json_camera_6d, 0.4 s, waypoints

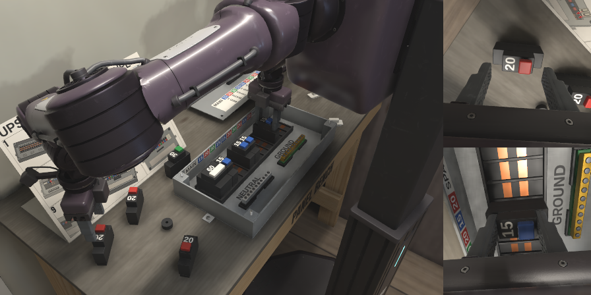R 130 -72 1123, 1 76 65, 80 38 -46, 43. L -265 157 817, 1 76 65, -1 -65 76, 60. Base. Camera 1572, -1 -76 -65
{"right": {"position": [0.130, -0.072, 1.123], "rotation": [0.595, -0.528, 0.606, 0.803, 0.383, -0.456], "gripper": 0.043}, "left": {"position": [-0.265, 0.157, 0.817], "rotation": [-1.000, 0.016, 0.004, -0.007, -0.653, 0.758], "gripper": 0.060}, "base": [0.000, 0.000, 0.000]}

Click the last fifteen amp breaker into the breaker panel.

{"right": {"position": [0.132, -0.073, 1.123], "rotation": [0.606, -0.526, 0.597, 0.795, 0.392, -0.463], "gripper": 0.056}, "left": {"position": [-0.265, 0.157, 0.817], "rotation": [-1.000, 0.009, 0.005, -0.002, -0.652, 0.758], "gripper": 0.060}, "base": [0.000, 0.000, 0.000]}
